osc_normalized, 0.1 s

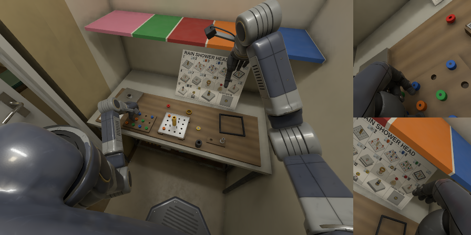R 592 17 372, 0 0 -100, 100 0 0, 96, tips 15 -12 123, 21 106 124, 4 106 125, -13 107 122, -28 104 102. L 463 445 54, 0 0 -100, -99 -17 0, 19, tips 15 -23 125, 15 -70 126, 6 -43 74, -10 -40 66, -21 -39 59. Camera 103 30 689, 56 23 -80, 39 -92 0

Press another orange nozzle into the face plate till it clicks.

[0.000, 0.000, 0.000, 0.000, 0.000, 0.000, -1.00, 0.000, 0.000, 0.000, 0.000, 0.000, 0.000, 0.000, 0.000, 0.000, 0.000, 0.000, 0.000, 0.000, 0.000, 0.000, 0.004, -0.005, -0.014, 0.000, 0.000, 0.000, 0.62, 0.000, 0.000, 0.000, 0.000, 0.000, 0.000, 0.000, 0.000, 0.000, 0.000, 0.000, 0.000, 0.000, 0.000, 0.000]
